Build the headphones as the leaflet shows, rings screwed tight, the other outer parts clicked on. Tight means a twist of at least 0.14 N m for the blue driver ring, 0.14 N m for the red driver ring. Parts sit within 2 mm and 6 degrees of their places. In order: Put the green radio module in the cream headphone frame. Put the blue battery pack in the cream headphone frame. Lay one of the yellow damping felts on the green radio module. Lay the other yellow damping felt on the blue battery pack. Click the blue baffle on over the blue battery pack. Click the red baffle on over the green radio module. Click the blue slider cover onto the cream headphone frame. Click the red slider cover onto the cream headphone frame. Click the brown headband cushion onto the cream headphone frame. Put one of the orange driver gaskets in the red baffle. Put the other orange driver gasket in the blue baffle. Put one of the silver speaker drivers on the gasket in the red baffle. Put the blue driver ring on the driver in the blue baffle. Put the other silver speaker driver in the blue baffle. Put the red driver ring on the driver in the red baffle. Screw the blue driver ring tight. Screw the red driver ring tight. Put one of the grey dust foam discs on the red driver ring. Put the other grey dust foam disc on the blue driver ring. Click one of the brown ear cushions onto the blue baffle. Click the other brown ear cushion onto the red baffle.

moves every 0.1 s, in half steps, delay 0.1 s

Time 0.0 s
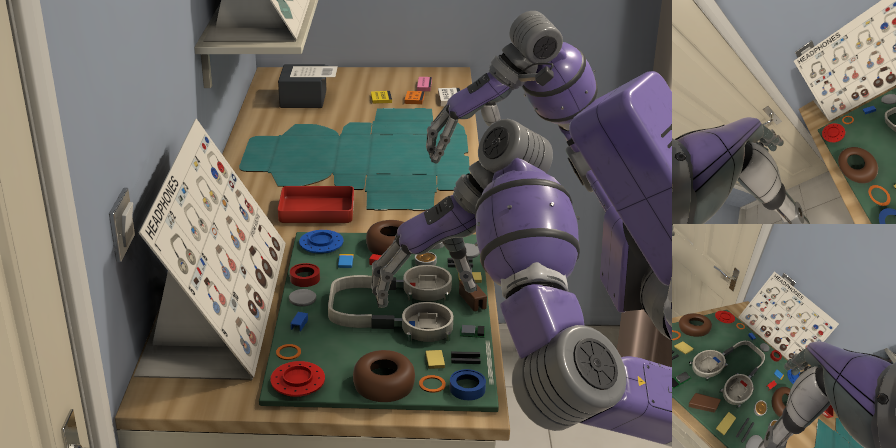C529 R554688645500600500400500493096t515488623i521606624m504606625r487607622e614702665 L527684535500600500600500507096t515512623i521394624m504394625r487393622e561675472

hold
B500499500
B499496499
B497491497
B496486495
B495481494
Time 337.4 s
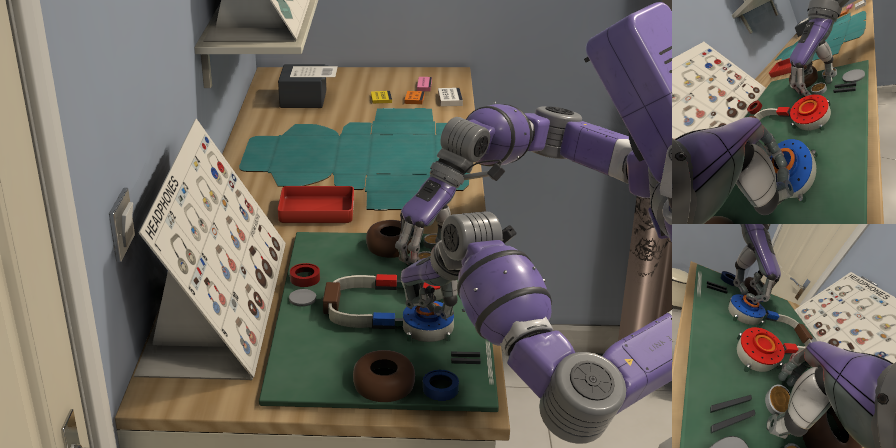C529 R536742653497600497425495434051t515514624i524580625m506580625r490541566e606714722 L536738597508600500567495426000t517461607i519447608m507456564r490458558e577716515

L500504500
L500504500
L500504500
L500504500
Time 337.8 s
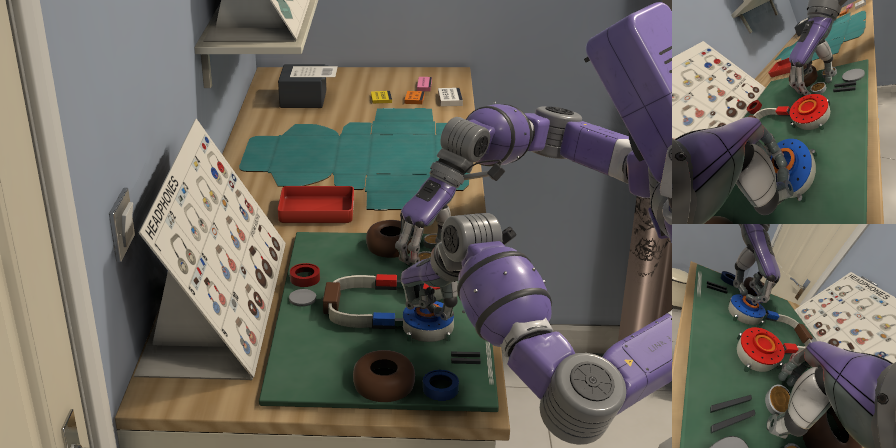C529 R536742653497600497425495434051t515514624i524580625m506580625r490540566e606714722 L536738597508600500567495426000t517461607i519447608m507456564r490458558e577717515

hold
hold
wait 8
Lt500498499i500502498
Lt501500500i500501500
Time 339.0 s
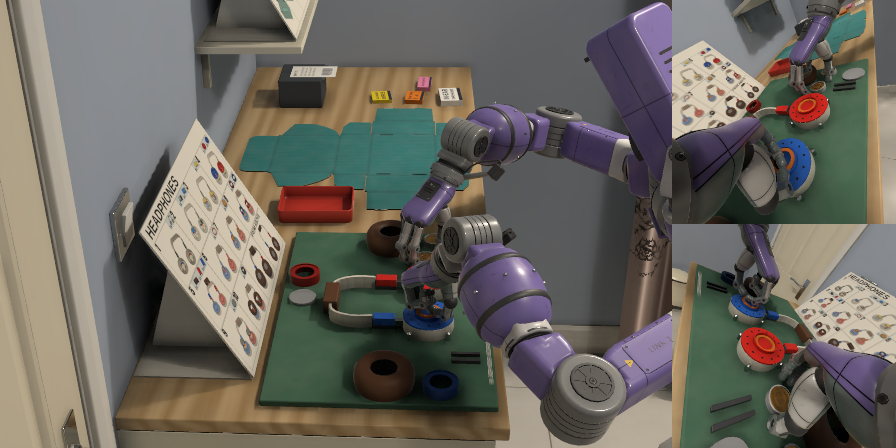C529 R536742653497600497425495434051t515514624i524580625m506580625r490541566e606714722 L536739597508600500567495426000t517461607i519447608m507456564r490458558e578717515

Lt500501500i500499500
Lt500502500i500498500
Lt500503500i500497500
Lt500504500i499494500m500501504r500501503
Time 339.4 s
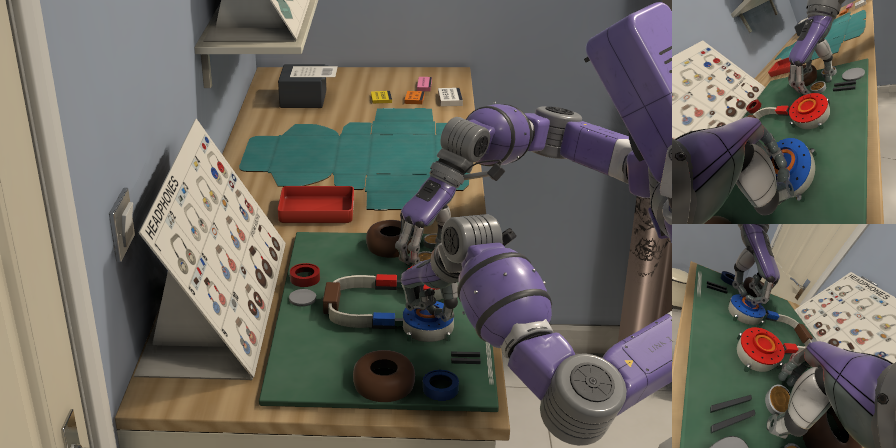C529 R536742653497600497425495434051t515514624i524580625m506580625r490541566e606714722 L536739597508600500567495426000t518462607i519446608m507456564r490458558e578717515

Lm500500506r500501505
Lm500500506r500501506
Lm499500506r500501505
Lm500501504
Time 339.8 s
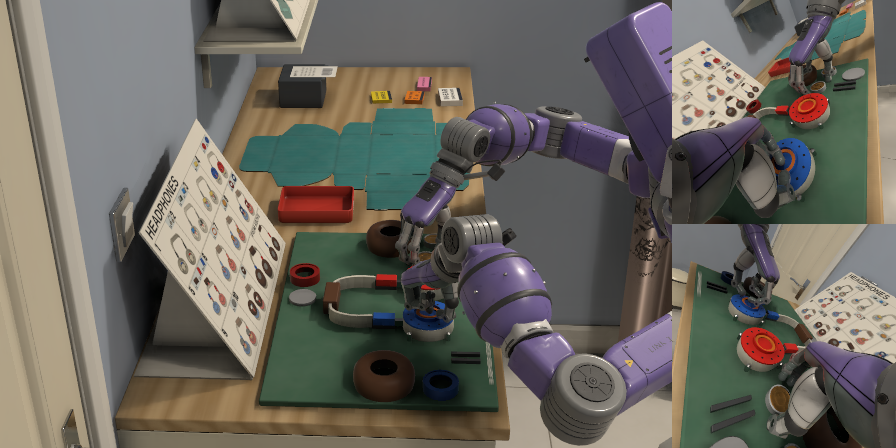C529 R536742653497600497425495434051t515514624i524580625m506580625r490540566e606714722 L536739597508600500567495426003t518466607i518440608m507456569r490459562e578717515

hold
Lm500500502r500500501
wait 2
L499490498
L501480496
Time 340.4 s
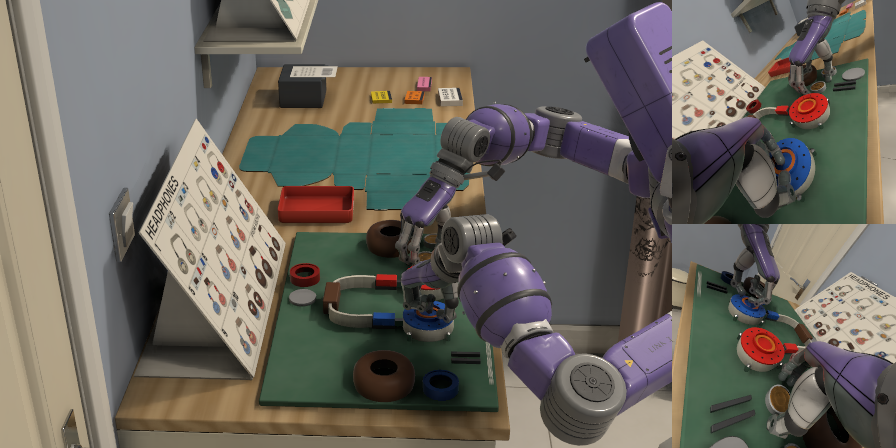C529 R536742653497600497425495434051t515514624i524580625m506580625r490541566e606714722 L536739597508600500567495426003t518466607i518440608m506457574r490460566e578717515

R502500499 L501472491500504500500
L501474485500508500500
R503500501 L501480477501510502500
L501488470501514504500
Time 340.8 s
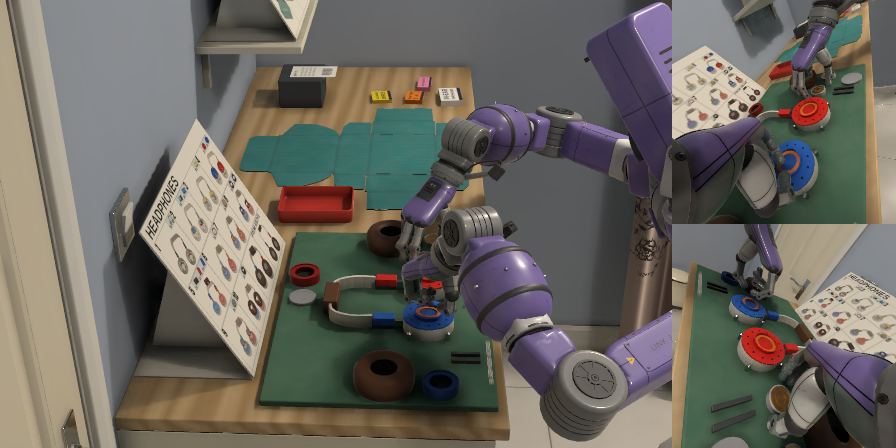C529 R536742653497600497425495434051t515514624i524580625m506580625r490541566e606714722 L536734595508600500565495424003t518466607i518440608m506457574r490460566e578715515

L499492466501516504500
L499494465501518504500
L501494464501518504500
L502492461503520503500
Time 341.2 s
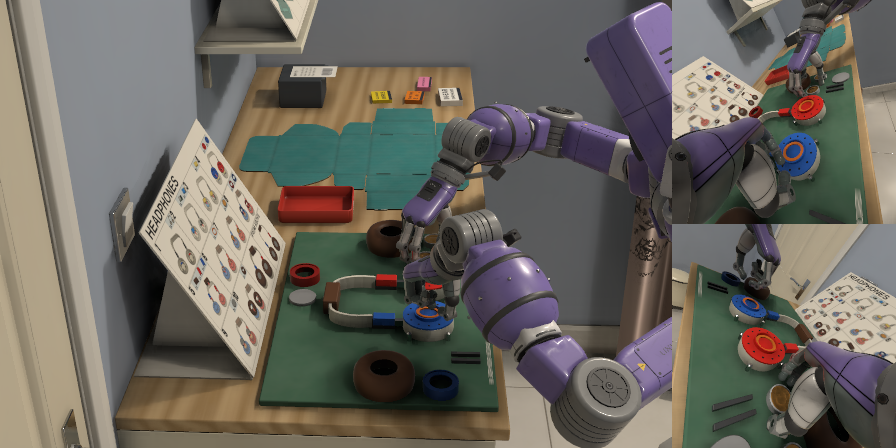C529 R537742653497600497425495434051t515514624i524580625m506580625r490541566e606714722 L536732588505600500557498418003t518466607i518440608m506457574r490460566e581715510

L502494461503520503500e521496476
L499496460501520504500
L499498460501522502500
L499500460501522502500
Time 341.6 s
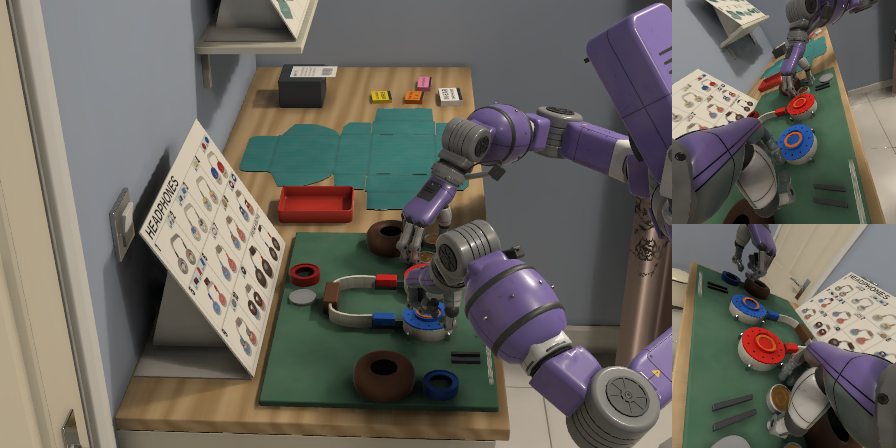C529 R537742653497600497425495434051t515514624i524580625m506580625r490541566e606714722 L536731580502600502545501410003t518466607i518440608m506457574r490460566e585715505

L499504460503520501500
L499504460503520501500
R500502500 L502506461501520502500
L501506464501518502500
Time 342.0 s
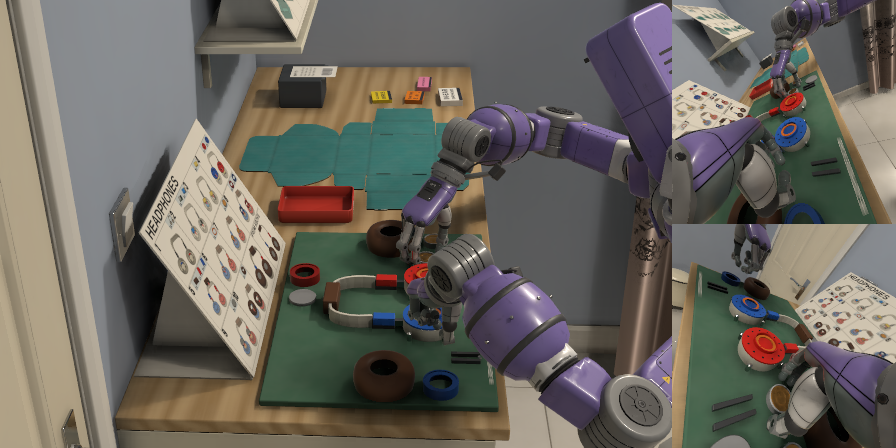C529 R537742653497600497425495434051t515514624i524580625m506580625r490541566e606714722 L536731572501600503530503405003t518466607i518440608m506457574r490460566e589716503

L500504468501516502500
L500504468501516502500
L499502473503516501500
L501502477502514499500
